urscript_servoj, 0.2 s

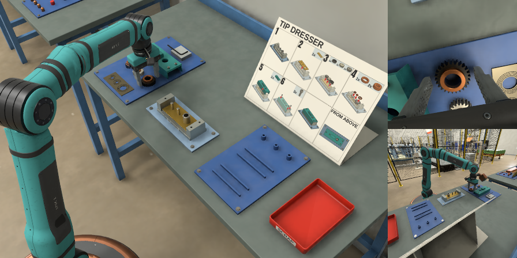R joints -9 9 97 0 73 -61, 735 104 29, 0 0 -100, -94 35 0, 68. Camera -177 -740 1018, 56 40 -72, 52 -85 -7
servoj([-0.1539, 0.1621, 1.6985, -0.0033, 1.2779, -1.0584])
rq_move(98)

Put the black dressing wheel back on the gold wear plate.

servoj([-0.1532, 0.1647, 1.7103, -0.0032, 1.2634, -1.0592])
